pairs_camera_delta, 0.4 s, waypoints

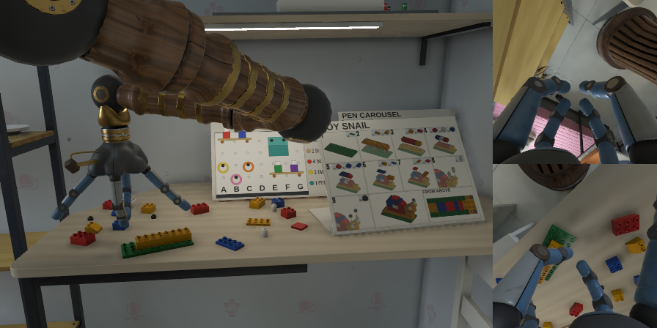R -285 123 829, 3 98 22, -17 -21 96, 16, tips 0 -18 179, 146 0 157, 0 18 179, -142 0 161. L -799 -77 759, 2 97 23, 99 2 -17, 30, tips 0 25 178, 25 0 178, 0 -25 178, -25 0 178. Camera 374, -2 -97 -23

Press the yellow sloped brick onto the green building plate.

R: position x=-82 y=-3 z=+23 rotation rx=+0.8 ry=+18.2 rz=+4.5 grip=+1 thumb thumb_x=+0 thumb_y=+1 thumb_z=+0 index index_x=+0 index_y=+0 index_z=+0 middle middle_x=+0 middle_y=-1 middle_z=+0 ring ring_x=-3 ring_y=+0 ring_z=-3 | L: position x=+0 y=+0 z=+0 rotation rx=+0.0 ry=+0.0 rz=-0.1 grip=+1 index index_x=+0 index_y=+0 index_z=+0 middle middle_x=+0 middle_y=+0 middle_z=+0 ring ring_x=+0 ring_y=+0 ring_z=+0
